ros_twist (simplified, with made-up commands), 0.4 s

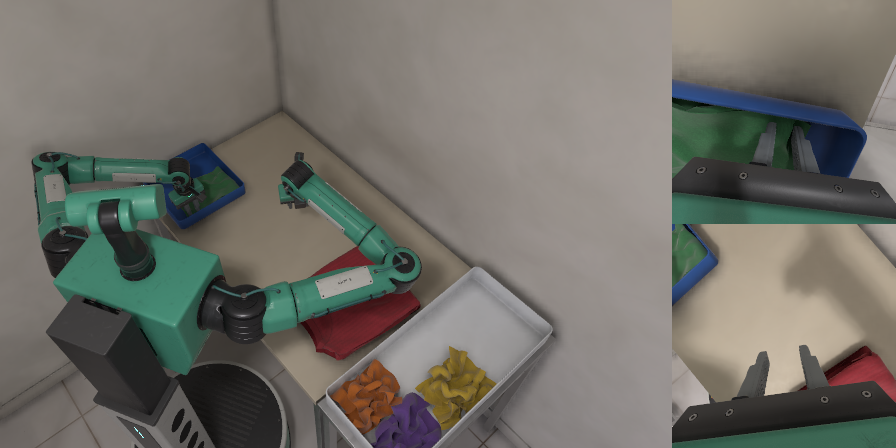R 539 -180 241, 30 17 -94, 51 -86 0, 39. L 545 240 20, 3 -1 -100, -87 49 -3, 21. Base. Camera -445 -671 1543, 58 22 -79, 35 -94 0

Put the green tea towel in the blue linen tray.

right_twist: {linear: {x: 0.000, y: 0.000, z: 0.000}, angular: {x: 0.00, y: 0.00, z: 0.00}}
right_gripper: {position: 0.039}
left_twist: {linear: {x: 0.007, y: -0.004, z: 0.001}, angular: {x: -0.02, y: -0.04, z: 0.00}}
left_gripper: {position: 0.013}
cmd_vel: {linear: {x: 0.000, y: 0.000}, angular: {z: 0.000}}
